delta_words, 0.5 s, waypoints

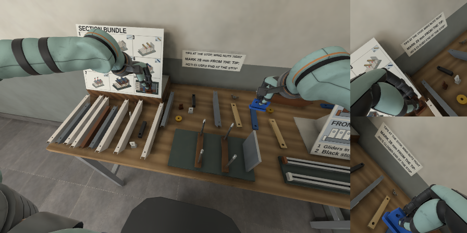R 267 322 313, 2 100 5, 22 -5 98, 0, tips 12 34 104, 18 44 105, 3 44 104. L -104 321 396, 20 98 -3, -24 2 -97, 0, tips 13 -34 104, 18 -47 105, 3 -47 105. Base. Head 12 46. Camera 545, -2 79 62, 100 2 0

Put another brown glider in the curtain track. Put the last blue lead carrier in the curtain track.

R right 1 near 1 tipaway 0t501505498i499495498m500498499 L right 1 near 1t501490496i499507497m500503499 B468349501 E501500
